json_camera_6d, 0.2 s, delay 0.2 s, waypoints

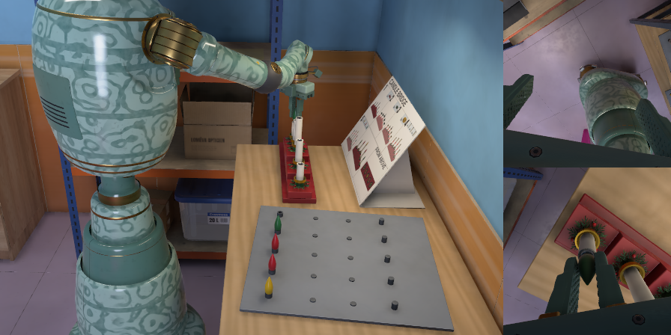R 149 -180 1870, -1 89 46, 73 33 -61, 18. L -307 -321 1969, -2 89 46, 73 33 -60, 110. Base. Camera 849, 1 -88 -47
{"right": {"position": [0.149, -0.180, 1.870], "rotation": [0.688, -0.327, 0.648, 0.725, 0.328, -0.605], "gripper": 0.018}, "left": {"position": [-0.307, -0.321, 1.969], "rotation": [0.688, -0.327, 0.647, 0.725, 0.330, -0.604], "gripper": 0.110}, "base": [0.000, 0.000, 0.000]}

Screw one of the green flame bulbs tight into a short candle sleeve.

{"right": {"position": [0.150, -0.179, 1.870], "rotation": [0.998, 0.038, -0.042, -0.055, 0.463, -0.884], "gripper": 0.012}, "left": {"position": [-0.306, -0.321, 1.968], "rotation": [0.689, -0.328, 0.646, 0.725, 0.330, -0.605], "gripper": 0.110}, "base": [0.000, 0.000, 0.000]}
